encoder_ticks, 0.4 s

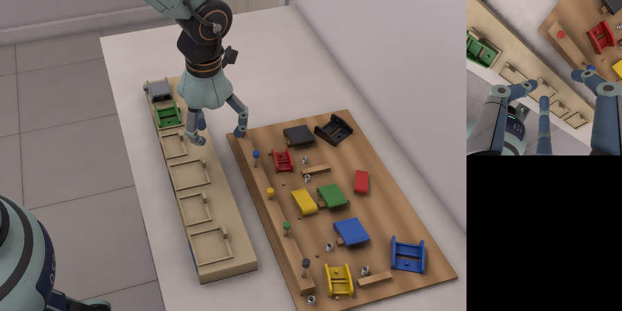R joints -17 15 118 -2 39 92, 388 125 105, 0 1 -100, 30 -95 -1, 50, tips 0 -21 146, 49 28 146, -18 11 147. Torso joints 280. Base. Camera 273 -580 794, 16 67 -73, 97 -23 0
1853,2221,3387,2021,2496,3089,50,0,-21,146,49,28,146,-18,11,147,280,0,0,2048

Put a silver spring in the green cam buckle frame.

1975,2264,3307,2035,2531,3062,49,0,-22,147,49,28,146,-19,11,147,280,0,0,2048
